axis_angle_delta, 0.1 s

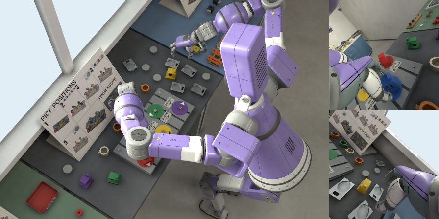R 487 -236 124, -1 -1 -100, 95 30 -1, 59, tips 15 10 125, 24 84 126, 6 86 125, -10 40 66. L 461 196 66, 2 1 -100, 89 -46 1, 55, tips 15 -11 125, 24 -81 126, 6 -82 125, -10 -42 60. Base. Camera 32 742 1623, 22 -40 -89, -85 -52 2

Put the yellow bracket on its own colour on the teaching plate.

right position: 1.5 4.6 -2.1; rotation: 0.33 -0.06 0.94 2.1; gripper: 6.1; thumb: 0.0 -0.1 0.0; index: 0.0 0.1 0.0; middle: 0.1 -0.1 0.0; ring: 0.0 0.0 0.1
left position: -0.1 0.9 2.8; rotation: 0.05 0.03 1.00 8.5; gripper: 5.6; thumb: 0.0 0.1 0.0; index: 0.0 -0.1 0.0; middle: 0.0 0.0 0.0; ring: 0.0 0.1 0.5
